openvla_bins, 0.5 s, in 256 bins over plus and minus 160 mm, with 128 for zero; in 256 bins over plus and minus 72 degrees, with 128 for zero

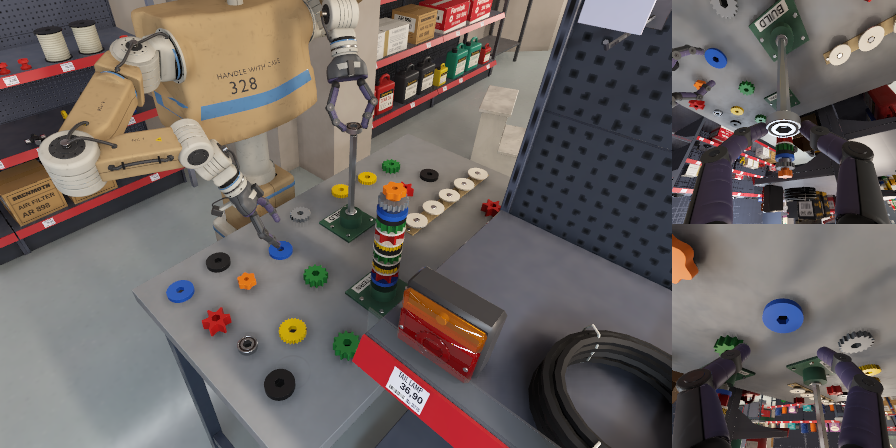R -146 14 1038, 49 63 60, -10 -64 76, 75, tips 0 -46 146, 0 46 147. L 40 -228 977, 14 97 20, 96 -18 22, 34, tips 0 25 145, 0 -25 146. Base. Camera 754, 1 -76 -65

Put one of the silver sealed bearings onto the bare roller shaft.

128 128 128 128 128 128 153 128 128 128 128 128 128 128 134 133 128 128 128 38 128 128 128 128 128 128 128 128 128
